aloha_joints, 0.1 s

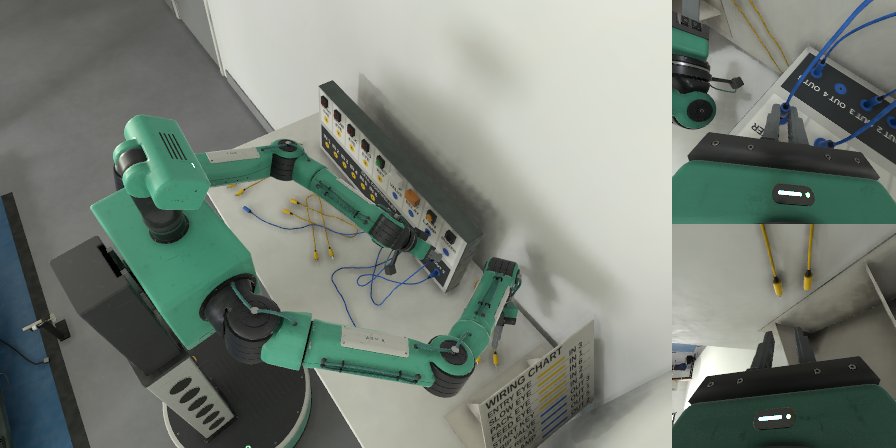R joints 77 50 -97 66 72 -108 154, 584 -554 906, -47 -43 -77, 67 -74 0, 30. L joints 74 -10 -88 75 35 -60 97, 629 -297 993, 59 -44 -68, 12 88 -47, 12. Torso joints 687. Base. Camera -26 -627 2127, 37 43 -82, 77 -64 0
[1.288, -0.168, -1.532, 1.309, 0.606, -1.054, 1.699, 0.11, 1.351, 0.872, -1.686, 1.151, 1.258, -1.882, 2.693, 0.27, 0.687, 0.000, 0.000, 0.000]

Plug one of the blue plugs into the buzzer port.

[1.289, -0.171, -1.529, 1.297, 0.610, -1.049, 1.690, 0.00, 1.351, 0.873, -1.686, 1.151, 1.258, -1.882, 2.693, 0.27, 0.687, 0.000, 0.000, 0.000]
